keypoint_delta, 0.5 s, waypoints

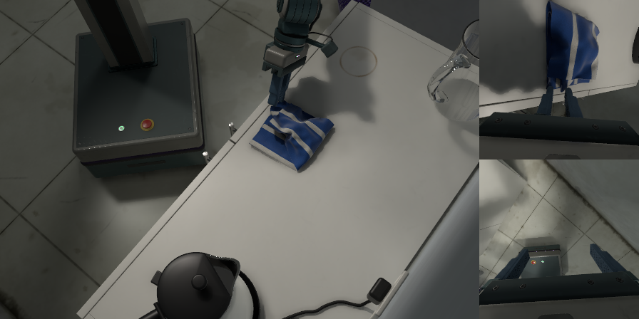R -701 979 430, 0 100 0, -99 0 -11, 110. L -11 1011 611, -25 82 -52, -48 -57 -66, 20. Camera 1839, -8 91 42, 100 9 0

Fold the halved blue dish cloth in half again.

R500500500500500500500500500 L479459494535525516540512521
